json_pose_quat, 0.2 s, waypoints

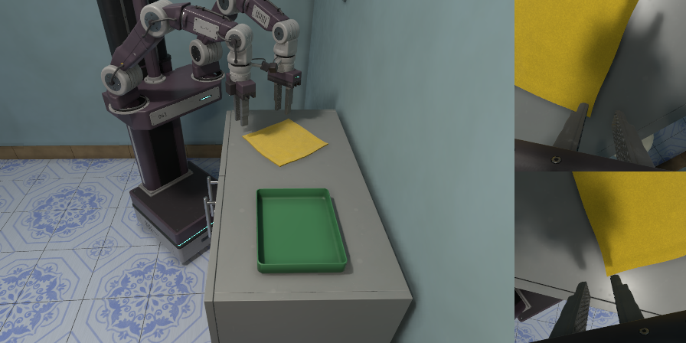R 470 -3 863, 0 -1 -100, 96 -28 0, 30. L 501 171 849, 2 -2 -100, -100 0 -2, 34. Camera 1194 -671 1421, -55 56 -62, 72 70 0
{"right": {"position": [0.470, -0.003, 0.863], "rotation": [0.001, 0.800, 0.600, -0.004], "gripper": 0.030}, "left": {"position": [0.501, 0.171, 0.849], "rotation": [0.003, -0.707, 0.708, -0.014], "gripper": 0.034}}

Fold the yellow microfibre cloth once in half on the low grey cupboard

{"right": {"position": [0.472, 0.003, 0.849], "rotation": [0.000, 0.771, 0.637, 0.001]}, "left": {"position": [0.498, 0.173, 0.847], "rotation": [0.001, -0.656, 0.755, -0.004], "gripper": 0.030}}
